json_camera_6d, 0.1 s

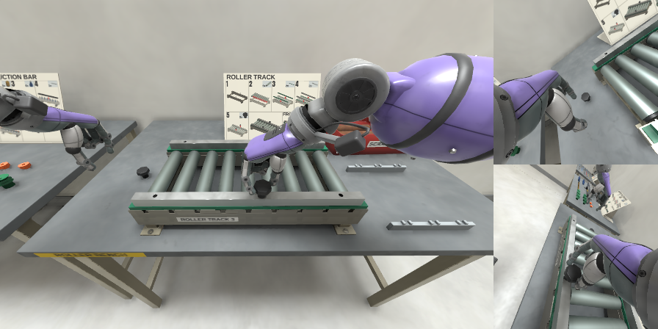R 33 44 351, 0 78 63, -96 -17 20, 12, tips -4 27 125, 33 63 125, 6 44 70, -10 41 62. L -358 -19 402, 0 78 63, 1 63 -78, 33, tips 15 -13 124, 15 -80 126, 6 -43 74, -10 -40 66. Base. Head 0 39. Camera 1204, 0 -78 -63
{"right": {"position": [0.033, 0.044, 0.351], "rotation": [-0.263, 0.607, -0.750, -0.965, -0.166, 0.204], "gripper": 0.012, "thumb": [-0.004, 0.027, 0.125], "index": [0.033, 0.063, 0.125], "middle": [0.006, 0.044, 0.070], "ring": [-0.010, 0.041, 0.062]}, "left": {"position": [-0.358, -0.019, 0.402], "rotation": [1.000, -0.007, 0.003, 0.007, 0.627, -0.779], "gripper": 0.033, "thumb": [0.015, -0.013, 0.124], "index": [0.015, -0.080, 0.126], "middle": [0.006, -0.043, 0.074], "ring": [-0.010, -0.040, 0.066]}, "base": [0.000, 0.000, 0.000], "head": [0.001, 0.678]}

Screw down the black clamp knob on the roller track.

{"right": {"position": [0.032, 0.044, 0.351], "rotation": [-0.263, 0.607, -0.750, -0.965, -0.166, 0.204], "gripper": 0.000, "thumb": [0.007, 0.038, 0.124], "index": [0.026, 0.052, 0.123], "middle": [0.006, 0.044, 0.069], "ring": [-0.010, 0.041, 0.062]}, "left": {"position": [-0.358, -0.019, 0.402], "rotation": [1.000, -0.007, 0.003, 0.007, 0.627, -0.779], "gripper": 0.034, "thumb": [0.016, -0.013, 0.124], "index": [0.015, -0.080, 0.126], "middle": [0.006, -0.044, 0.073], "ring": [-0.010, -0.040, 0.065]}, "base": [0.000, 0.000, 0.000], "head": [0.001, 0.678]}
